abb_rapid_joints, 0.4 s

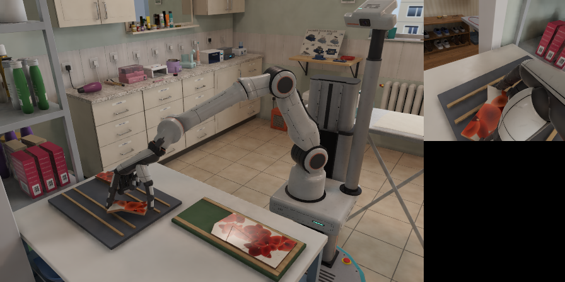R joints 37 20 93 12 27 9, 686 -377 56, 39 24 -89, 52 -85 0, 84, tips 22 -3 177, 22 139 179, 9 64 89, -15 60 80, -31 59 72. Torso joints 359. Base. Camera 1244 387 686, -73 -55 -41, -59 81 -2
MoveAbsJ [37.4,20.5,92.9,11.8,27.2,9.2], vmax, fine, tool0;
g_MoveTo 83.7;
Set_thumb [21.6,-3.2,177.0];
Set_index [21.8,139.4,179.0];
Set_middle [8.8,64.2,89.4];
Set_ring [-14.5,60.2,79.5];
Set_little [-31.2,59.3,72.1];
Set_torso [358.7];
Set_base [0.0,0.0,0.0];

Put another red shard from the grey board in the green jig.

MoveAbsJ [43.8,22.5,90.1,32.6,42.3,-33.4], vmax, fine, tool0;
g_MoveTo 68.7;
Set_thumb [23.1,22.7,178.9];
Set_index [22.4,114.9,182.9];
Set_ring [-14.8,60.6,79.3];
Set_little [-30.6,59.3,71.9];
Set_base [-0.1,-0.1,0.0];
